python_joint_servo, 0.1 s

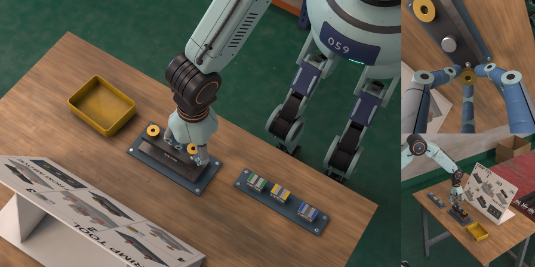R joints 15 40 93 3 40 -134, 508 -144 101, 0 0 -100, -45 89 0, 23, tips 0 -19 147, 17 10 146, -17 10 146. Torso joints 280. Base. Camera 996 180 1191, -42 -26 -87, -54 84 1
arm.servo_j([0.265, 0.694, 1.623, 0.055, 0.697, -2.343])
arm.gripper.move(0.023)
arm.move_thumb(0.000, -0.019, 0.147)
arm.move_index(0.017, 0.010, 0.146)
arm.move_middle(-0.017, 0.010, 0.146)
torso.move(0.280)
base.move(0.000, 0.000, 0.000)

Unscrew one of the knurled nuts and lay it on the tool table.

arm.servo_j([0.259, 0.697, 1.615, 0.053, 0.701, -2.283])
arm.gripper.move(0.008)
arm.move_thumb(0.000, -0.009, 0.143)
arm.move_index(0.006, 0.003, 0.141)
arm.move_middle(-0.006, 0.003, 0.140)
